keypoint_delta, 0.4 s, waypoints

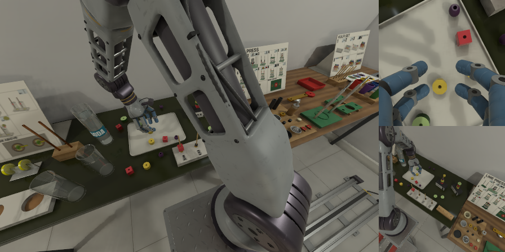R -183 453 408, 35 94 -4, -8 -1 -100, 37, tips 18 -26 147, 18 27 147, -18 26 146, -18 -26 146. Base. Head -21 48. Camera 519, 0 75 66, 100 0 0

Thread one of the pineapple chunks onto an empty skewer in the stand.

R499512501498500498501501507t500500500i500500500m500499500r500500500 B500500500
